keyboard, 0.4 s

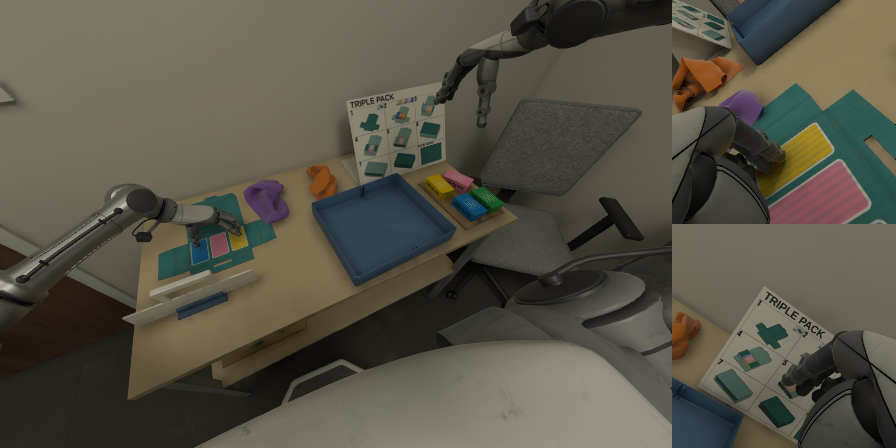R 267 219 500, 0 100 0, -36 0 93, 104, tips 9 -10 133, 25 112 135, 7 113 135, -11 113 131. L -371 571 407, 2 100 2, -90 2 -44, 104, tips 9 10 133, 25 -112 135, 7 -113 135, -11 -113 131. Base. Camera 587, 0 78 63, 100 0 0

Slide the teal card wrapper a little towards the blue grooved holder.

L> d12 f1 s23
